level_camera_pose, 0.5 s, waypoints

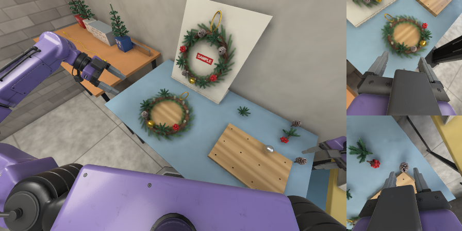R 562 485 90, 0 100 0, 29 0 -96, 49. L -240 365 380, 70 71 -7, -10 -1 -100, 84. Base. Camera 571, 0 86 52, 100 0 0
R641621273500600500529500404049 L440591345570571493490499400084 B500500500

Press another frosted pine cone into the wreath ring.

R641635272500600500529500404049
